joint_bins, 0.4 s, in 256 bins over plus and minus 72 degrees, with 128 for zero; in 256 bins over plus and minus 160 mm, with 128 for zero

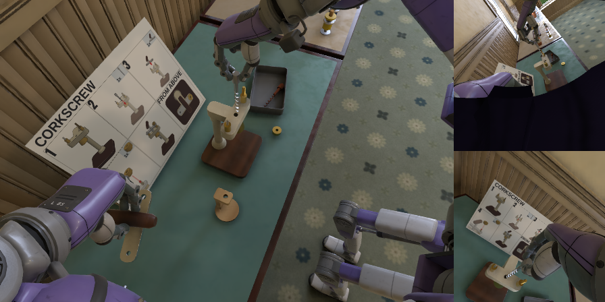R joints 148 22 -82 96 -102 92 -111, 548 2 321, 0 0 -100, 100 6 0, 9, tips 15 35 124, 23 58 125, 7 59 125, -10 43 56. L joints 128 49 -48 61 102 -108 -48, 561 321 322, 0 0 -100, -35 94 0, 16, tips 15 -31 124, 23 -62 125, 5 -62 124, -10 -43 56. Torso joints 305. Camera 375 329 702, 25 -40 -88, -87 -48 -3

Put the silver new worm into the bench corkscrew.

127 128 127 131 126 127 130 0 128 128 128 128 128 128 128 128 128 128 128 128 128 128 128 128 128 128 128 3 127 128 128 128 128 128 128 128 129 128 128 128 128
